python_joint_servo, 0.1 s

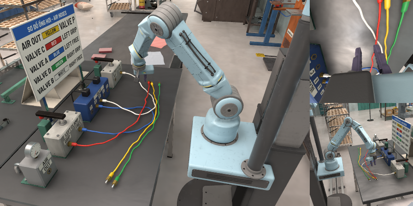R joints -7 36 -44 112 19 37 9, 496 -240 91, 9 -24 -97, -94 -33 0, 27. Torso joints 505. Base. Camera 199 798 692, 16 -80 -58, -98 -20 0
arm.servo_j([-0.129, 0.627, -0.775, 1.960, 0.330, 0.643, 0.166])
arm.gripper.move(0.027)
torso.move(0.505)
base.move(0.000, 0.000, 0.000)

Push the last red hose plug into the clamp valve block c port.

arm.servo_j([-0.029, 0.671, -0.788, 1.904, 0.351, 0.676, 0.153])
